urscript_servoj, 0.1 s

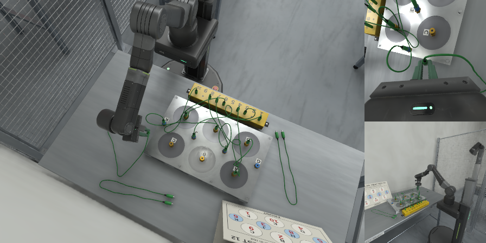R joints -7 57 56 24 83 -105, 629 102 111, -31 37 -88, 93 31 -20, 12. Torso joints 489. Base. Camera 909 418 1195, -34 -17 -93, -44 90 0
servoj([-0.1239, 1.0019, 0.9857, 0.4200, 1.4529, -1.8358])
rq_move(226)
set_torso([0.489])
set_base([0.000, 0.000, 0.0000])

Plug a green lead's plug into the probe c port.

servoj([-0.1296, 1.0085, 0.9962, 0.5744, 1.4398, -1.9937])
rq_move(254)
set_base([0.000, 0.000, -0.0003])
